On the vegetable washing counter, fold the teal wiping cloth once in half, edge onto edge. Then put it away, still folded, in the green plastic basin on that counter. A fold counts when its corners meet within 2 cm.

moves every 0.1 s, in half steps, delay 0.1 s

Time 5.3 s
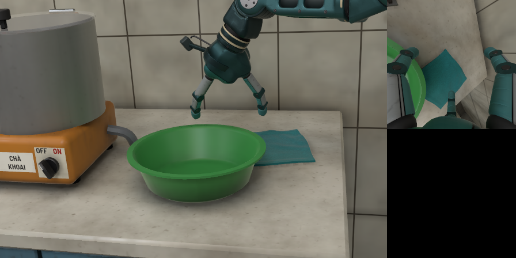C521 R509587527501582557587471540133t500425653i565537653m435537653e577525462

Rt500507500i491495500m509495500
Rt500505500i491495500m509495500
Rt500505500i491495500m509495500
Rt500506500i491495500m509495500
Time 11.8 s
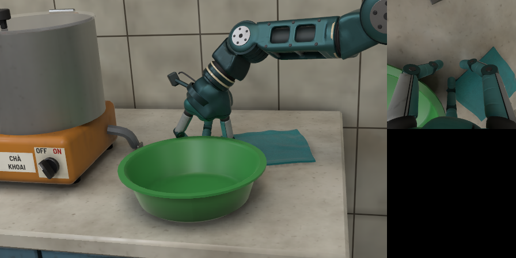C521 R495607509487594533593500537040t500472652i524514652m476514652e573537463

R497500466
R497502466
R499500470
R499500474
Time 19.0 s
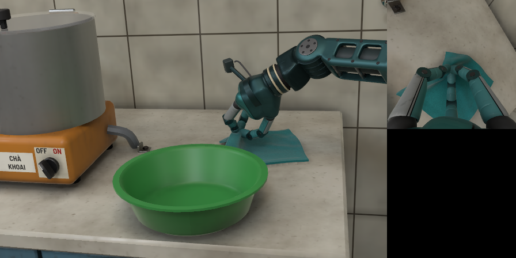C521 R516604525464576555591514539000t500491652i502501652m491505651e597551454

R538492502498500538500
R541494503500500538500
R546500503499500536500
R552506502499500531500
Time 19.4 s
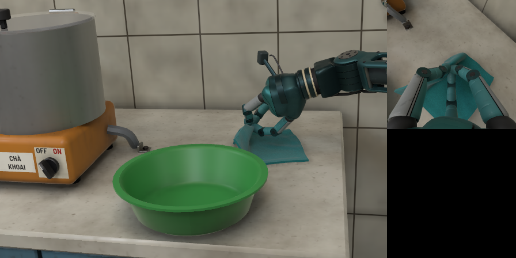C521 R523602526445564554584539539000t500491652i502501652m491505650e606553449

R557514504500500529500t500525484i470483471m529483477
R556520503499500522500t500522485i473484474m526485480
R547524502t500520488i475486478m523487483
R532522503t500518489i478487481m520488486
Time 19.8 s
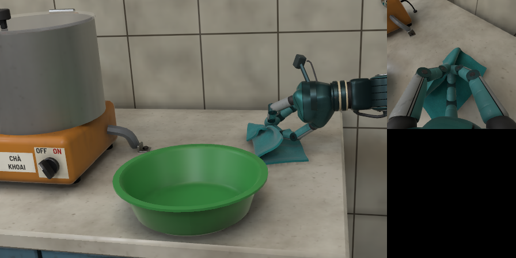C521 R535604526434552553574555538000t500491652i502501652m491505650e610554448

R516514501500500500500t500512494i485491489m513492493
hold
Rm514492492
hold
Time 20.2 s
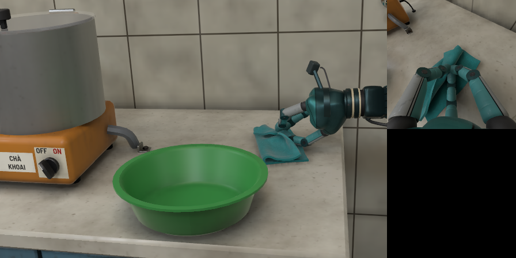C521 R539607526433551553573556538000t500490652i502501652m491505651e611554449

hold
Ri486492489
R500500500501502497500t500505496i494496493m507496495
R500498500501500493500t500492499i510506499m494503500
R499496498501500488500t500483501i521512501m486508502
R499494498500500485500t500482501i522513502m484509502
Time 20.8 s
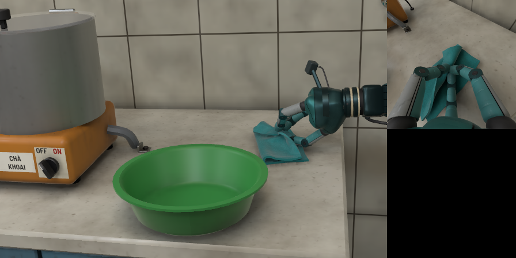C521 R539606526435553554575554538006t500486651i506504650m489507650e611554448

R499494498501500482500t500489501i514508502m489506502
R500494500501500482500
R500496500501500484500m496502500
R500496500502500486500
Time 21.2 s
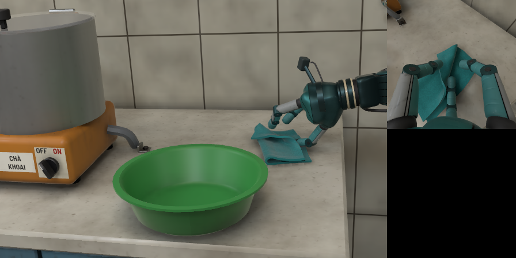C521 R539606526442561554581544538039t500471653i524514653m476514653e612554446

R500496500501500488500t500501500m499501500
hold
R500498500m501499500
hold
